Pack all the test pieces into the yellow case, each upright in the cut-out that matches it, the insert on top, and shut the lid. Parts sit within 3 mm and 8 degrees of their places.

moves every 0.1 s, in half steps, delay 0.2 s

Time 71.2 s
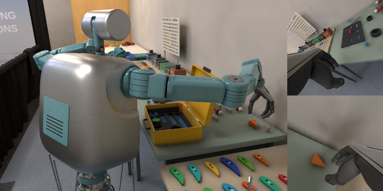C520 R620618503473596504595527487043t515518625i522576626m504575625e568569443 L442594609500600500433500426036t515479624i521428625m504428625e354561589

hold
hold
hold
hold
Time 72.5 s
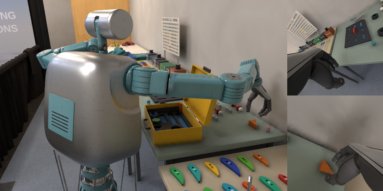C520 R622621513473596504595528487043t515518625i522576626m504575625e570570454 L443594618500600500434500425036t515479624i521428625m504428625e355561598

R501524502
R500514500
R500506500
R500502500
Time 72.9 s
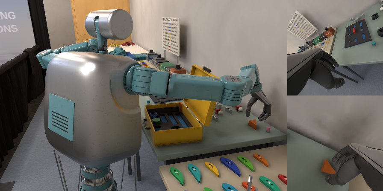C520 R623626514473596504595528487043t515518625i522576626m504575625e570572455 L443594618500600500434500425036t515479624i521428625m504428625e355561598

hold
hold
R500510500498502501500t500506500i500494500m500495500
R499522498
R497528499t500506500i500494500m500495500
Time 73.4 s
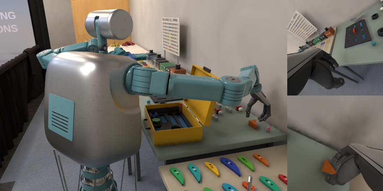C520 R623627514473596504595528487043t515518625i522576626m504575625e570573455 L443594618500600500434500425036t515479624i521428625m504428625e355561598

R499528498t500505500i500494500m500495500
R500522500t500505500i500494500m500495500
R500514500t500505500i500494500m500495500
R500506500t500501500i500499500m500495500
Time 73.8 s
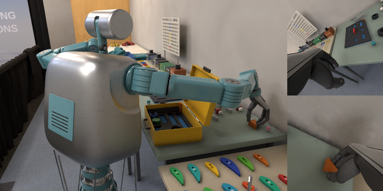C520 R623633513472596504595528486028t515525625i522568626m504568625e569575455 L443594618500600500434500425036t515479624i521428625m504428625e355561598

Rm500495500
Rm500495500
Rt500503499i499497499m500499500
Rt501511497i499493498m501499499
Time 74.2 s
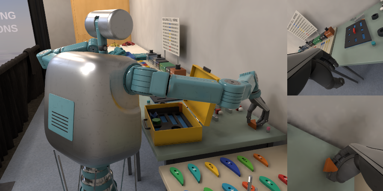C520 R623634513473596504595528486024t515525625i522566626m504562626e569575455 L443594618500600500434500425036t515479624i521428625m504428625e355561598

Rt502519495i499488497m501496498
Rt502523493i499485495m501493497
Rm500493497
Ri500485495
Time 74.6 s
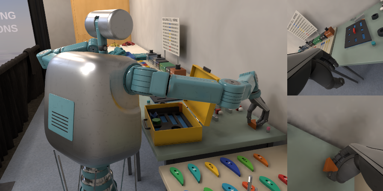C520 R622634513473596504595528486021t515528624i521565626m504562625e569576455 L443594618500600500434500425036t515479624i521428625m504428625e355561598

R500498500
R500490500
R501476502
R501462502
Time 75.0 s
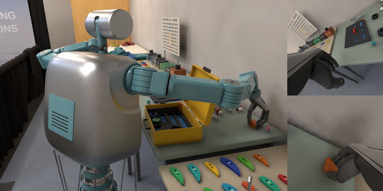C520 R622634513472596504595528486020t514528624i522565625m504561625e569575455 L443594618500600500434500425036t515479624i521428625m504428625e355561598

R501446502
R500430504
R499412507
R496402510500500500500e505458511
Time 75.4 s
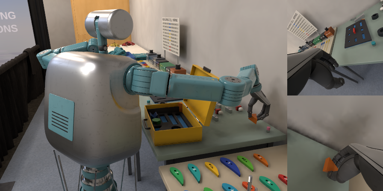C520 R623627514473596504595528486020t514528624i522565625m504561625e570573455 L443594618500600500434500425036t515479624i521428625m504428625e355561598

R493400514
R489404515
R486418519
R482436525501498502500
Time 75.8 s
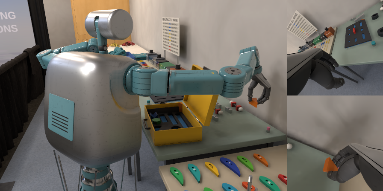C520 R622604516473596504595527486020t514528624i522564625m504561625e571565457 L443594618500600500434500425036t515479624i521428625m504428625e355561598

R477462529
R470488532500498500500
R466508527
R466524516500502500500t504520494
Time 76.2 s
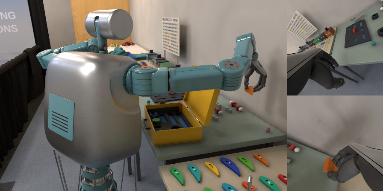C520 R617593522472596504595528487020t514528624i522564625m504561625e571560462 L443594618500600500434500425036t515479624i521428625m504428625e355561598

R471526510
R481514506498502501500
R488504503
R494500502
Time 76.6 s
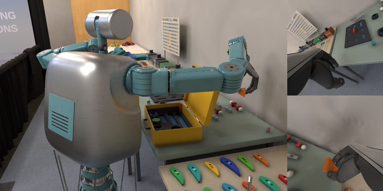C520 R611597525473596504595528486020t515528624i522565625m504561625e571563462 L443594618500600500434500425036t515479624i521428625m504428625e355561598

R498500501
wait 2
B500501498
B500504493
B500508485
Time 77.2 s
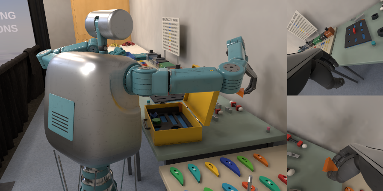C520 R610597525472596503595528486020t515528624i522565625m504561625e571563462 L443594618500600500434500425036t515479624i521428625m504428625e355561598

B500513477
B501518469
B501523462
B501526455
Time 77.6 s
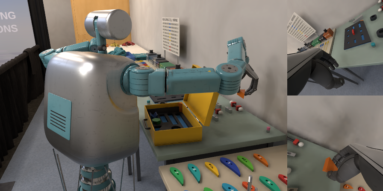C520 R609597520473596505594528482019t515528624i522565625m504561625e567563459 L447594619500600500430500428036t515479624i521428625m504428625e357561603

B502530448
B503533442
B503536437
B503539433
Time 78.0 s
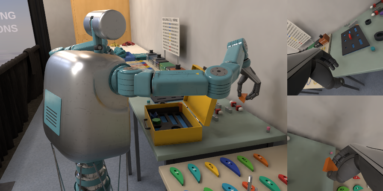C520 R604597504474596509591528469019t515528624i522565625m504561625e555563449 L457594625500600500421500439036t515479624i521428625m504428625e367561621

B503541429
B504543426
B504544423
B504545421
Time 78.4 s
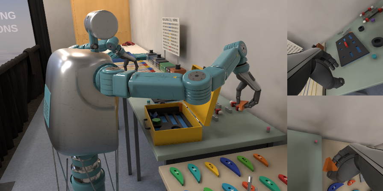C520 R593597481476596514582528451019t515528624i522565625m504561625e533563438 L475594630500600500410500456036t515479624i521428625m504428625e386561645

B505546420
B505546420
B504545420
Rt502520494 B504544422
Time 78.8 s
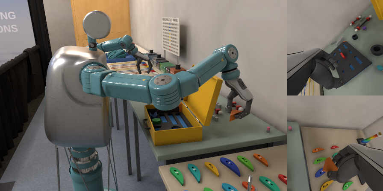C520 R575597458480596519568528432019t515528624i522565625m504561625e506563430 L496594631500600500402500480036t515479624i521428625m504428625e414561668

B504543424
B504542427
B503540431
B503537436
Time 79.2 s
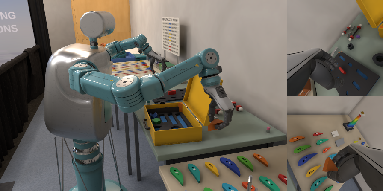C520 R552597439485596524549528418019t515528624i522565625m504561625e478563430 L518594627500600500400500504036t515479624i521428625m504428625e446561682

B503534441
B502531446
B501527452
B501524459
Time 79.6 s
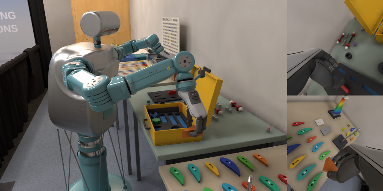C520 R530597429490596526532528409019t515528624i522565625m504561625e455563435 L534594620500600500403500524036t515479624i521428625m504428625e476561689

B501520466
B501515473
B501510481
B500506489
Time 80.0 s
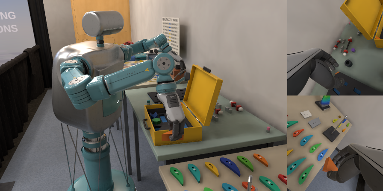C520 R515597426494596527520528406019t515528624i522565625m504561625e441563440 L543594614500600500407500536036t515479624i521428625m504428625e495561689

hold
hold
hold
hold
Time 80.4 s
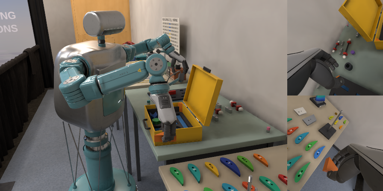C520 R509597424495596527516528405019t515528624i522565625m504561625e437563442 L547594611500600500409500541036t515479624i521428625m504428625e501561689

hold
R499500509
R499504518500498500500
R499506529
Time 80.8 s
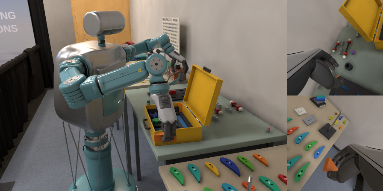C520 R509597424495596527516528405019t515528624i522565625m504561625e437563442 L546594611500600500409500540036t515479624i521428625m504428625e500561689

R497508540502496499500
R498510557504496500500
R497510571504494500500
R497510588502492499500
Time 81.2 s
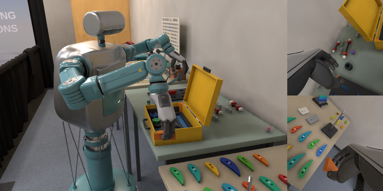C520 R509598429495596527517528405019t515528624i522565625m504561625e436564442 L546594611500600500409500540036t515479624i521428625m504428625e500561689

R497508598502490499500e503498501
R500500604502486499500e510482503
R502488605501484497500e518468506
R507474596497480497500e523458508
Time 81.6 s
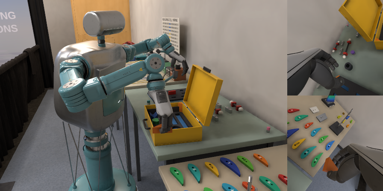C520 R509601448494596529523529407019t515528624i522565625m504561625e437566442 L546594611500600500409500540036t515479624i521428625m504428625e500561689

R510458587495476498500e529446514
R514454581496470502500e536444520
R516458582497466503500e541442526
R517476588499464507500e547456530
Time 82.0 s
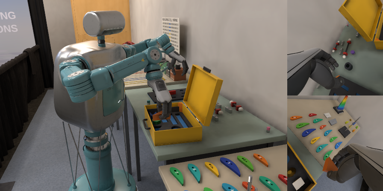C520 R510596468492596525537527411019t515528624i522565625m504561625e442557444 L546594611500600500409500540036t515479624i521428625m504428625e500561689

R515490593500462511500e552462537
R510502598502462510500e548468537
R504508598502462506500
R500514595502464504500
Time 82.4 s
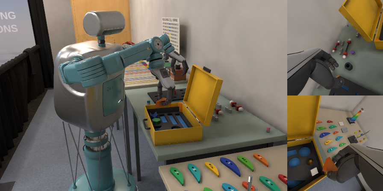C520 R512590484482596521555527421019t515528624i522565625m504561625e451547450 L546594611500600500409500540036t515479624i521428625m504428625e500561689

R499518587503464501500
R494518576504464498500
R491518562503464497500
R488522539500466496500
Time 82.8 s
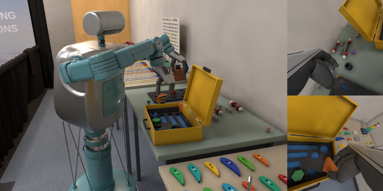C520 R513592505473595515573530438019t515528624i522565625m504561625e461545457 L546594611500600500409500540036t515479624i521428625m504428625e500561689

R487524521500468494500
R485530500500472494500t501520494
R484540487500476496500
R487556479498482496500
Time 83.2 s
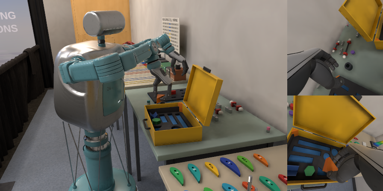C520 R510597516473596508588528462019t515528624i522565625m504561625e463548459 L546594611500600500409500540036t515479624i521428625m504428625e500561689

R489570479498486496500
R492578480499490498500
R494576485
R496564491501498497500
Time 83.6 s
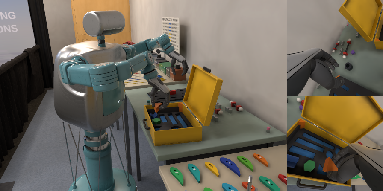C520 R507609512475597503594525475019t514528624i522564625m504561625e458556453 L546594611500600500409500540036t515479624i521428625m504428625e500561689

R498550494
R498534496500500500500
R499522498
hold
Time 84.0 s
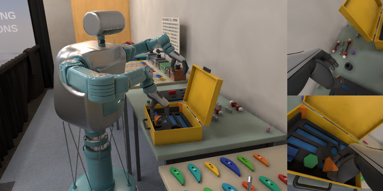C520 R506623510476597502595524478019t514529624i522564625m504561625e456564451 L546594611500600500409500540036t515479624i521428625m504428625e500561689

hold
hold
R501510497498500501500
R501518497497500503500
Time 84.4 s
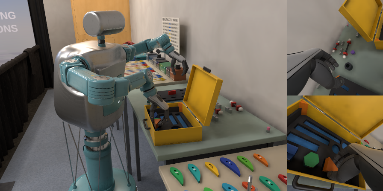C520 R506626510476597502595524478019t514529624i522564625m504561625e456566451 L546594611500600500409500540036t515479624i521428625m504428625e500561689

R502518499
R503512501
R506506504t503520494
R509502507
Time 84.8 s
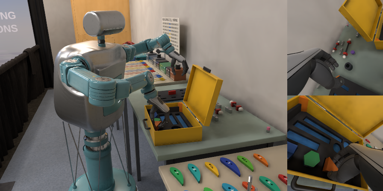C520 R507629509474597501594525478019t514529624i522564625m504561625e456567452 L546594611500600500409500540036t515479624i521428625m504428625e500561689

R507502506500500496500
R501504502501500491500
R498506501503498490500
R498506501503498490500
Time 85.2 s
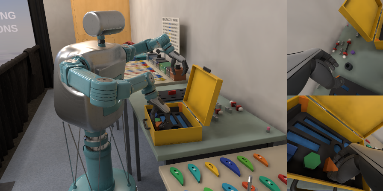C520 R508630510476597501595523477019t514528624i522564625m504561625e457568453 L546594611500600500409500540036t515479624i521428625m504428625e500561689

R497506499501500491500
R496504500501500493500
hold
R498502501
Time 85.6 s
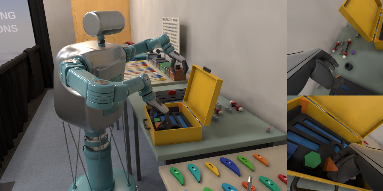C520 R507630510483598502596517478019t514528624i522564625m504560625e455569451 L546594611500600500409500540036t515479624i521428625m504428625e500561689

Rt504520494
hold
hold
R498504501t502511498i499493498m500497499
Rt499500500i500499500m500499500
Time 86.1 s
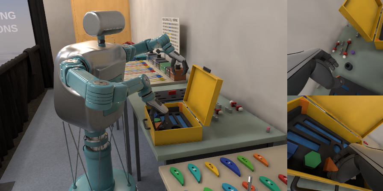C520 R507631510483599502596517478019t514528624i522564625m504560625e454570451 L546594611500600500409500540036t515479624i521428625m504428625e500561689

Rt500499500i500501500m500501500
Rt500499500i500502500m500502500
R498502501t500499499i500503500m500503500
R498500501t500498499i500504500m500503500
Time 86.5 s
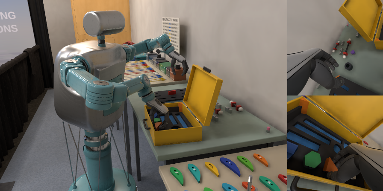C520 R507631510483599502596517478022t514526625i521564625m504561625e454570451 L546594611500600500409500540036t515479624i521428625m504428625e500561689

R498496501t500496500i500505501m500503500
R498488501t500495500i501506501
R501476502t500494500i501505501e502480499
R505464502499498498500t500493500i500501500
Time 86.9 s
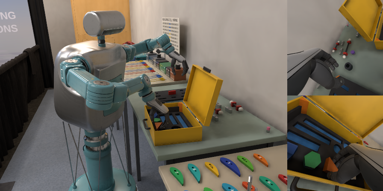C520 R507630510483599502596517478025t514527624i521568625m504565625e454570451 L547594611500600500409500540036t515479624i521428625m504428625e500561689

R508454503500498500500i500499500
R510448503500500500500i500498500
R509452501t500502500i500499500m500503500
R504460500t501504500
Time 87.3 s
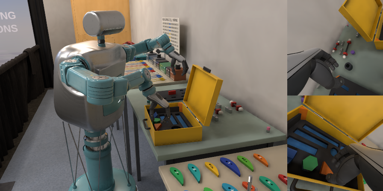C520 R508622510483599502596517479032t514520624i522570626m504565625e455565451 L546594611500600500409500540036t515479624i521428625m504428625e500561689

R502472499m500503500
R501482502
R501492502500502500500
hold
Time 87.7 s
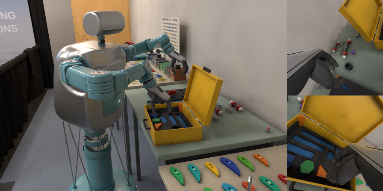C520 R509615510484599502596517479030t515524624i522569626m504569625e455561451 L546594611500600500409500540036t515479624i521428625m504428625e500561689

hold
R502504504500498500500t500497500i499503499m500504500
R502506510500494500500t500492500i499509499m500509500
R502510521498490501500t500486500i499514500m500514500
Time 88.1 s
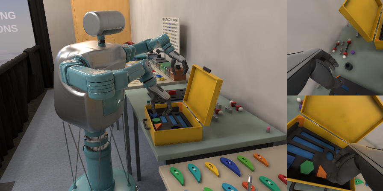C520 R509614511484599502596516478030t515524624i522569626m504569625e456560451 L546594611500600500409500540036t515479624i521428625m504428625e500561689

R504510531497486499500t500483500i500517500m500516500
R502510542497480499500t500488500
R502506553495474498500i500506500e532494526
R500500563495468498500
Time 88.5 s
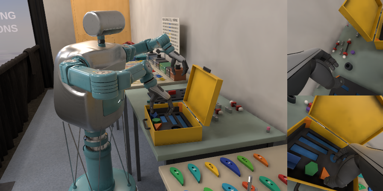C520 R510616516484599500598516486062t515508624i521586625m504585625e459561453 L546594611500600500409500540036t515479624i521428625m504428625e500561689

R498492570494466496500
R499490572494464496500
R499490572496464495500
R501490571498464494500
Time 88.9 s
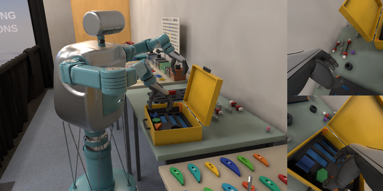C520 R510616529487599492599514509069t515505624i521589625m504589625e466560460 L546594611500600500409500540036t515479624i521428625m504428625e500561689

R503492570498464494500e532490541
R506496571497464493500
R507498570497464493500
R510500572497464493500
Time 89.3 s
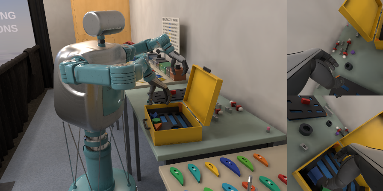C520 R511614544494599486593511534069t515505624i521589625m504589625e474559469 L546594611500600500409500540036t515479624i521428625m504428625e500561689

R513502575499464492500
R514508576500464494500
R514512576500464494500e524504553
R514514576499464492500
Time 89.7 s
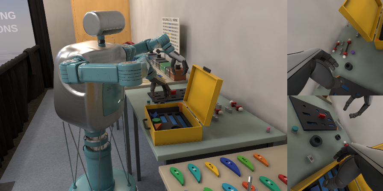C520 R514614560503599484581507558069t515505624i521589625m504589625e480559479 L546594611500600500409500540036t515479624i521428625m504428625e500561689

R513516573499464492500
R511518569501464493500e513540542
R510520565501464493500e509560537
R507522558501468493500e506562534
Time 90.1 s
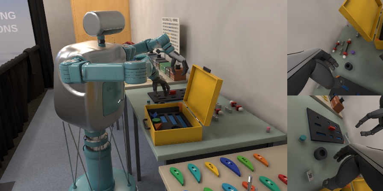C520 R517617576512598484563504577069t515505624i521589625m504589625e485561491 L546594611500600500409500540036t515479624i521428625m504428625e500561689

R505524548502472495500e503546529
R503528538502478495500e498542522
R501530528503484497500e496544517
R499526518e496534510
